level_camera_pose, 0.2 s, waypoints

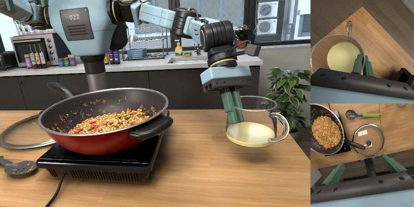R -388 -84 747, 0 100 0, -98 0 19, 110. L 171 224 476, 10 86 -50, -93 -9 -34, 7. Camera 349, -3 34 94, 100 8 0
R403479437500600500402500519110 L543556369510586450407491466007

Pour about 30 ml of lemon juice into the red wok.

L543556369511586451406492466000
